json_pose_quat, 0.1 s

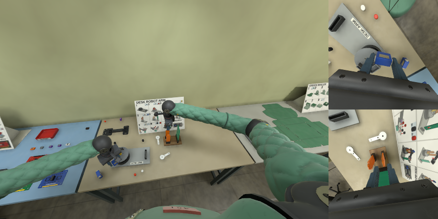R 653 -110 164, 0 0 -100, 100 -4 0, 24. L 463 256 131, 0 0 -100, -58 82 0, 47. Base. Camera 145 -10 843, 72 -10 -69, -14 -99 0
{"right": {"position": [0.653, -0.110, 0.164], "rotation": [0.000, 0.720, 0.694, -0.001], "gripper": 0.024}, "left": {"position": [0.463, 0.256, 0.131], "rotation": [0.000, 0.303, -0.953, 0.001], "gripper": 0.047}, "base": [0.000, 0.000, 0.000]}

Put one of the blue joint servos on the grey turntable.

{"right": {"position": [0.652, -0.110, 0.164]}, "left": {"position": [0.487, 0.265, 0.140], "rotation": [-0.001, 0.434, -0.901, -0.003], "gripper": 0.037}, "base": [0.000, 0.000, -0.001]}
